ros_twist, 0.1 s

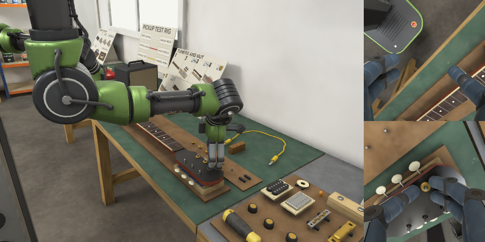R 438 -212 74, -1 -3 -100, -45 -89 3, 13, tips 0 -15 145, 12 14 147, -12 15 146. L 223 187 150, 1 0 -100, 79 62 0, 65, tips 0 42 145, 12 -41 147, -12 -41 147. Base. Camera 13 -708 505, 49 77 -42, 85 -53 2

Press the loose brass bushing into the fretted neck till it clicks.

right_twist: {linear: {x: 0.000, y: 0.003, z: -0.017}, angular: {x: 0.00, y: 0.00, z: 0.00}}
right_gripper: {position: 0.006}
right_thumb: {thumb_x: 0.000, thumb_y: 0.016, thumb_z: 0.000}
right_index: {index_x: 0.000, index_y: -0.015, index_z: 0.000}
right_middle: {middle_x: 0.000, middle_y: -0.022, middle_z: -0.004}
left_twist: {linear: {x: 0.000, y: 0.000, z: 0.000}, angular: {x: 0.00, y: 0.00, z: 0.00}}
left_gripper: {position: 0.066}
left_thumb: {thumb_x: 0.000, thumb_y: 0.000, thumb_z: 0.000}
left_index: {index_x: 0.000, index_y: 0.000, index_z: 0.000}
left_middle: {middle_x: 0.000, middle_y: 0.000, middle_z: 0.000}
cmd_vel: {linear: {x: 0.000, y: 0.000}, angular: {z: 0.00}}
